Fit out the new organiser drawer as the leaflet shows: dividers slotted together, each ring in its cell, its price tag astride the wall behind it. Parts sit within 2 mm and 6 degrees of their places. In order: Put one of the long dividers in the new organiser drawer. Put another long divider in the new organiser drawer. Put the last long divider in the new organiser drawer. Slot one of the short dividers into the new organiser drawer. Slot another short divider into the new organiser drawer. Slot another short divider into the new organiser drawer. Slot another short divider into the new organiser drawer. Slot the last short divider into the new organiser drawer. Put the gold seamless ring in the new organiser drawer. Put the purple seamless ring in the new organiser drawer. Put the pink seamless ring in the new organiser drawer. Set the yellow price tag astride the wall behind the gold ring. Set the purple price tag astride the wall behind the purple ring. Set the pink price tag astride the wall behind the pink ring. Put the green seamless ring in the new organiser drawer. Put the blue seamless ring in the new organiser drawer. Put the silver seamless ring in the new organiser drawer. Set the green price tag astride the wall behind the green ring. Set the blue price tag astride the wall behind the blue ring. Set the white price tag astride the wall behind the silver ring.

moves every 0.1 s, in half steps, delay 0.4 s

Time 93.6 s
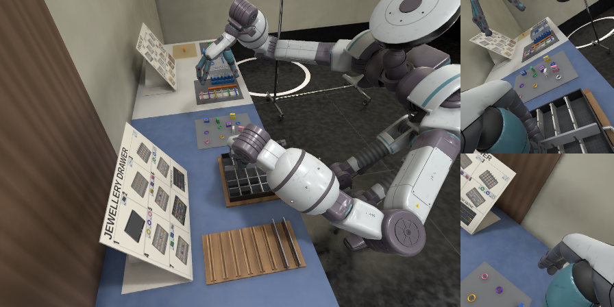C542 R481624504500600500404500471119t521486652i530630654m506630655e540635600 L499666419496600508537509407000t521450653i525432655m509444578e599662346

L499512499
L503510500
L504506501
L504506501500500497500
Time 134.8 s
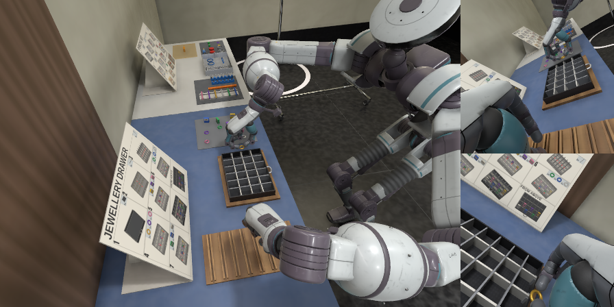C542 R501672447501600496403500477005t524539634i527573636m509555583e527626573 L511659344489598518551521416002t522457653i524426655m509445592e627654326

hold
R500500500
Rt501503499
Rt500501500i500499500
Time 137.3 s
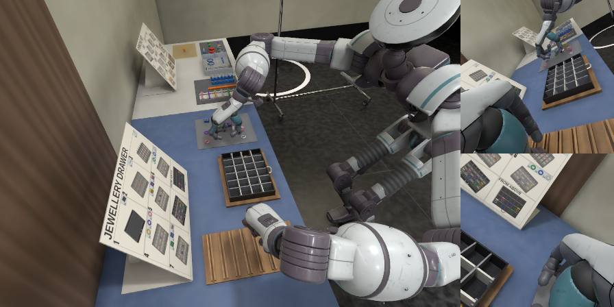C542 R484670465501600497403500475017t524532634i525584636m509554593e532626586 L510660344489598518551521416002t522457653i524426655m509445592e627654326

R457524547
R478528524
R495522506
hold
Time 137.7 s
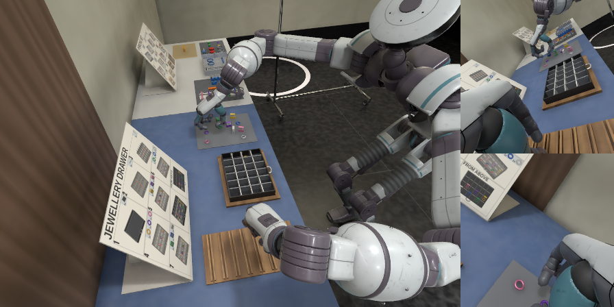C542 R468670482500600499403500475017t524532634i525584636m509554593e537625596 L511659344489598518551521416002t522457653i524426655m509445592e627654326

hold
hold
hold
R501512501501500499500
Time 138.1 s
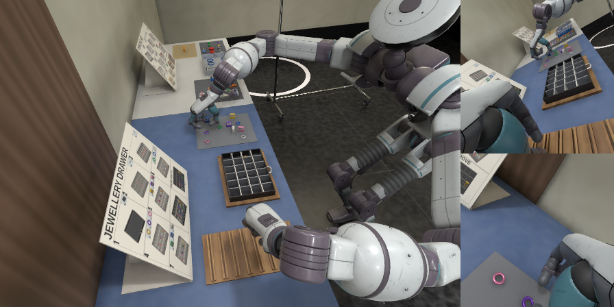C542 R462675488500600500403500475017t524532634i525584636m509554593e539628599 L510660344489598518551521416002t522457653i524426655m509445592e627654326

R502524504
R500532503
R499530501
R500524500
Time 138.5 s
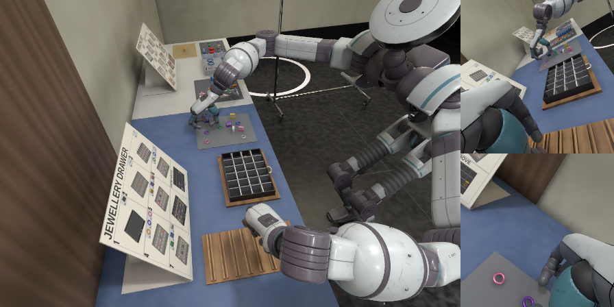C542 R462675488499600500403499475017t524532634i525584636m509554593e539628599 L511659344489598518551521416002t522457653i524426655m509445592e627654326

R501518501
hold
hold
R500502500
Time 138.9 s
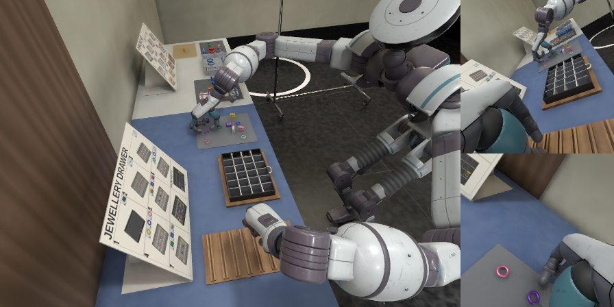C542 R462681489500600500403500475017t524532634i525584636m509554593e539630599 L511660344489598518551521416002t522457653i524426655m509445592e627654326

hold
Ri500501500
Rt500504500i500496500
Rt500505500i500495500
Ri501495500
Rt500503500i501495500
Ri501495500
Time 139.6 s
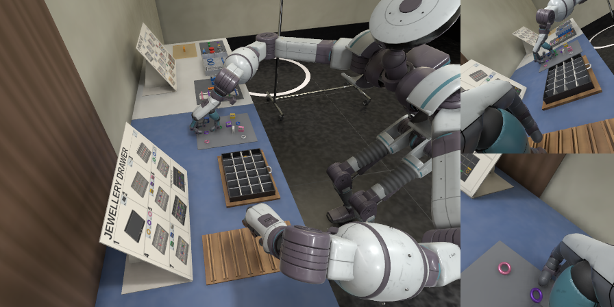C542 R462682489500600500403500475017t524532634i526584635m509554593e540631599 L511659344489598518551521416002t522457653i524426655m509445592e627654326

Ri500495500
Rt500502499i500495500
Rt500503499i500495500
Rt500501500i500498500
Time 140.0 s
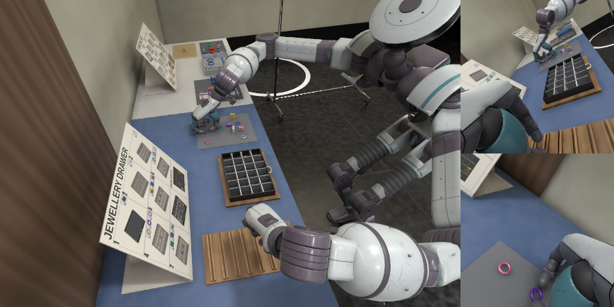C542 R462682489500600500403500475009t524537634i526578635m509554593e540631599 L511660344489598518551521416002t522457653i524426655m509445592e627654326

Rt500501499i500499499m500500499
Rt500502498i500498498m500500496
Rt500504499i500497499
R500496500m500500496e500492500
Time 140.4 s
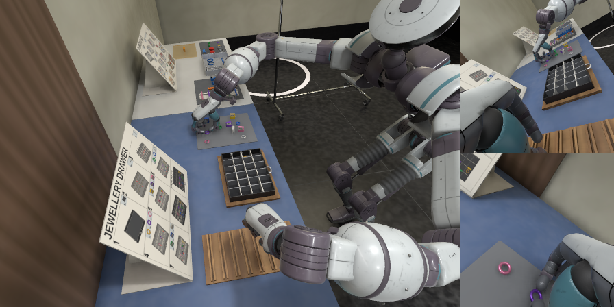C542 R462682489500600500403500475005t524538633i527573636m509554593e540631599 L511660344489598518551521416002t522457653i524426655m509445592e627654326

R500490500m500500496e499486499
R500478500m500500496
R500462500t501503499m500500497
R511452485m500500499
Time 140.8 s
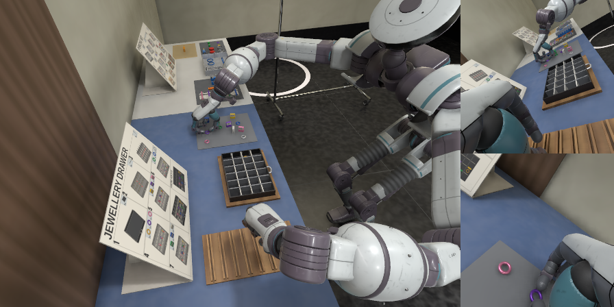C542 R462682489500600500403500475005t524538633i527573635m509554589e540631599 L511660344489598518551521416002t522457653i524426655m509445592e627654326

R527456462
R544470434499500499500
R554484417e474492457
R561496410499500499500e471494449
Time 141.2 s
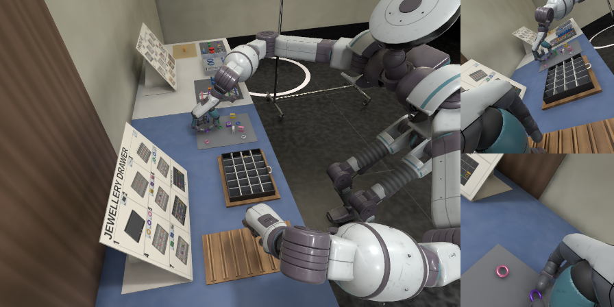C542 R462678489500600500403500475005t524539634i527573636m509554585e539629599 L510660344489598518551521416002t522457653i524426655m509445592e627654326

R565500405e469496442
R567502404499500499500e467500435
R567500404497500500500e469500431
R565500405t500503498e470500429
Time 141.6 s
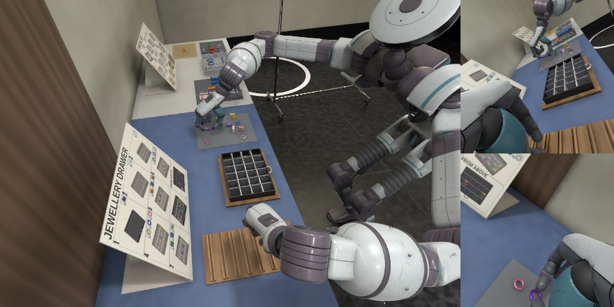C542 R470672478501600499403500475005t524539634i527573636m509554585e536627594 L511659344489598518551521416002t522457653i524426655m509445592e627654326

R567498404499500499500i501497498e470498421
R567498404499500499500m500500499e471500416
R567500404e474500413
R564502409497500500500e479500416
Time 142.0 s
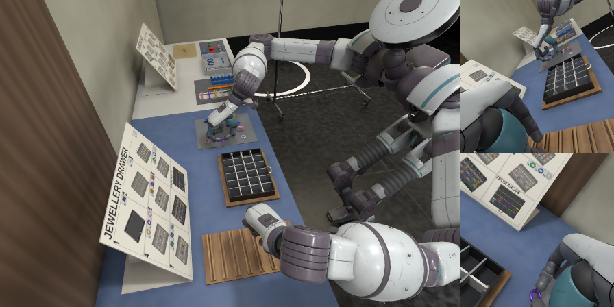C542 R483672459501600498403500475005t524539634i527573636m509554585e530626581 L511660344489598518551521416002t522457653i524426655m509445592e627654326

R560504417e482502421
R545510436499500499500e487506437
R528522461e493512461
R511522483
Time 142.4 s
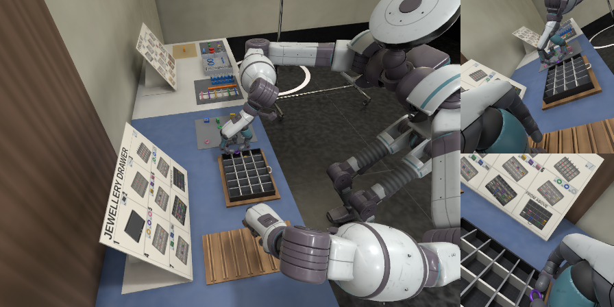C542 R497671440501600497403500475005t524538634i527573635m509554584e524626564 L511660344489598518551521416002t522457653i524426655m509445592e627654326

Ri500497499
Rm500500501
hold
hold
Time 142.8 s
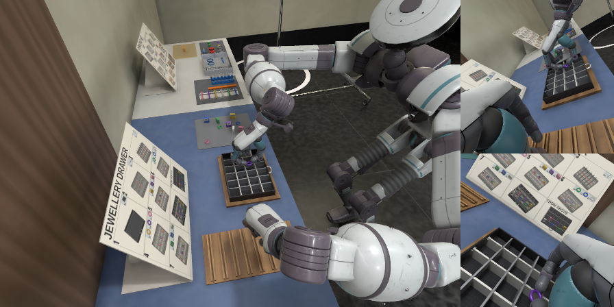C542 R507674426501600496403500476005t524538633i527573635m509554584e522627551 L511660344489598518551521416002t522457653i524426655m509445592e627654326

Rt500502499i500498499
R500500500t500501500i500499500
Rt500499500i500501500
hold
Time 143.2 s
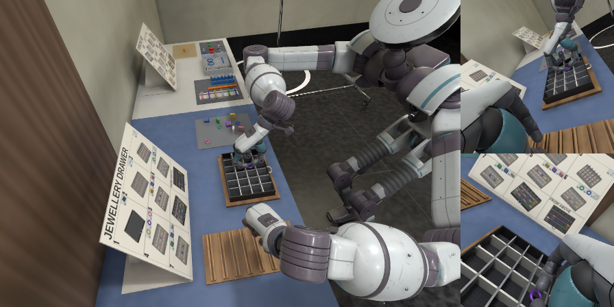C542 R507675426501600496403500475005t524539633i527573636m509554584e522628551 L511659344489598518551521416002t522457653i524426655m509445592e627654326

Rt500498500i500501500
Rt500497500i499506500m500500503
Rt500494500i499509499m500500505
Rt500494500i499509500m500500506
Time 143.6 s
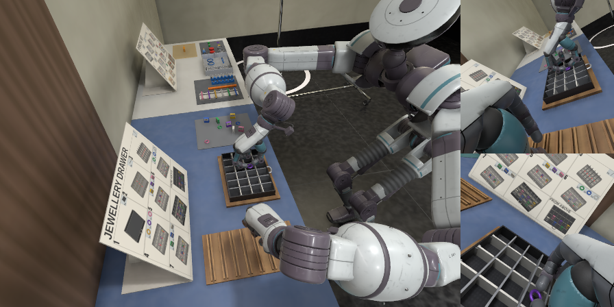C542 R507675426501600496403500475005t524538633i527573636m509554585e522628551 L511660344489598518551521416002t522457653i524426655m509445592e627654326

Rt500497500m500500505
Ri500502500
R499498501
R491482510
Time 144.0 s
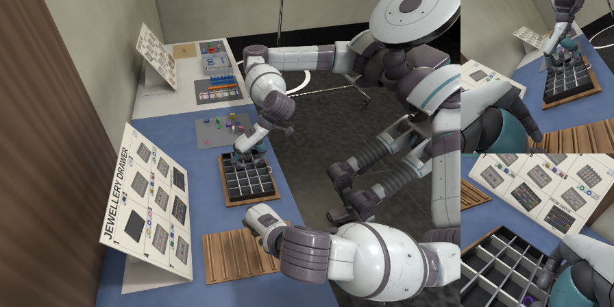C542 R507675426501600496403500475014t524534633i526581635m509554588e522628551 L511660344489598518551521416002t522457653i524426655m509445592e627654326

R477466525
R454470550
R437486572501500501500e514490570
R420498587503500500500e518494579
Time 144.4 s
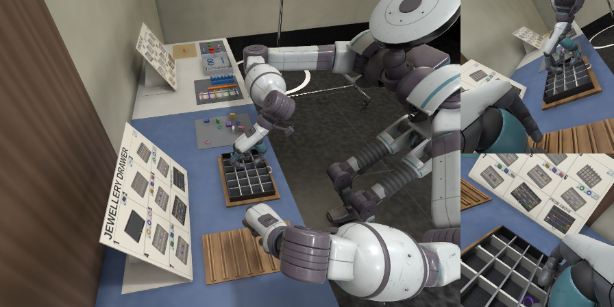C542 R507675426501600496403500475017t524532633i526584635m509554592e522628551 L511660344489598518551521416002t522457653i524426655m509445592e627654326

R418498590503500500500e520494578
R418500590503500500500e523500578
R419496588e524498571
R418500590501500501500e524500565
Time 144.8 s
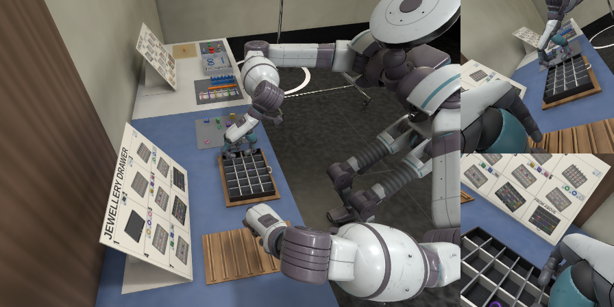C542 R497670437501600496403500475017t524532633i526584635m509554592e523626559 L511659344489598518551521416002t522457653i524426655m509445592e627654326

R419502588503500503500e524502560
R423506584e522502550
R432510574501500501500
R456522551
